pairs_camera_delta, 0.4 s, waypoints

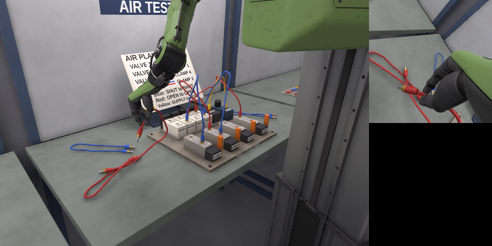R -128 -7 798, 7 88 46, -95 -9 30, 0, tips 20 38 125, 22 57 127, 6 33 91, -10 39 106. Base. Camera 1361, 0 -92 -39

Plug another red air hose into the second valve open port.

position x=-1 y=+0 z=-1 rotation rx=+0.0 ry=-0.1 rz=+0.0 thumb thumb_x=+0 thumb_y=+3 thumb_z=-1 index index_x=+0 index_y=-3 index_z=-1 middle middle_x=+0 middle_y=+0 middle_z=+0 ring ring_x=+0 ring_y=-2 ring_z=-2 | base forward=+0 left=+0 turn_left=-5.6
